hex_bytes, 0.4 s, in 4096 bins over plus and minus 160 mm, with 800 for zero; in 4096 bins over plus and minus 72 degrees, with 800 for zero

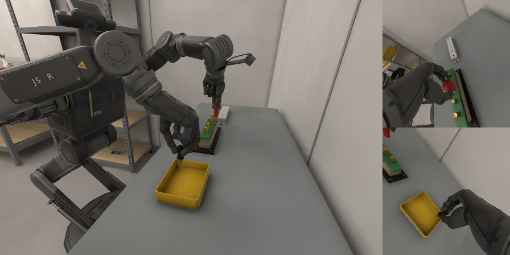R -26 208 356, -1 100 0, 100 1 7, 4, tips 14 36 124, 23 56 125, 6 55 126, -10 43 56, -22 42 51. L 100 198 668, 0 100 0, -8 0 -100, 28, tips 15 -26 124, 24 -69 125, 6 -69 125, -10 -42 56, -22 -42 51. Base. Camera 351, 0 40 92, 100 0 0

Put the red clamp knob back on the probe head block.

8018007FF800800800FFF8008008008008008008008008008008008008008008006F37BF86280380C65ADB4800800800800800800800800800800800800800800800800800800
